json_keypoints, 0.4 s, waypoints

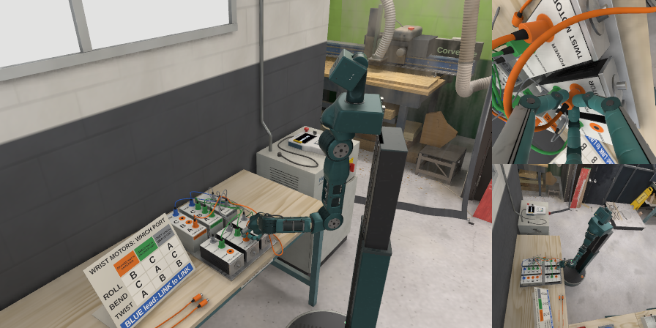R 434 -18 112, 51 -23 -83, -6 95 -30, 11, tips 0 -18 153, 5 3 147, -15 8 152. Base. Camera 87 1326 1252, 22 -85 -48, -97 -24 -2
{"arm": {"points": [372.4, 9.8, 211.1, 434.4, -33.0, 116.4, 432.6, -3.8, 107.1], "thumb": [0.0, -17.9, 152.6], "index": [5.3, 3.1, 147.4], "middle": [-14.7, 8.5, 152.0]}, "base": [0.0, 0.0, 0.000]}

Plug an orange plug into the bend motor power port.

{"arm": {"points": [373.4, 9.1, 206.8, 434.9, -28.7, 110.4, 433.8, -9.3, 104.2], "thumb": [0.0, -2.6, 145.2], "index": [-3.0, -1.6, 142.1], "middle": [4.6, -2.4, 141.0]}, "base": [0.0, 0.0, 0.001]}
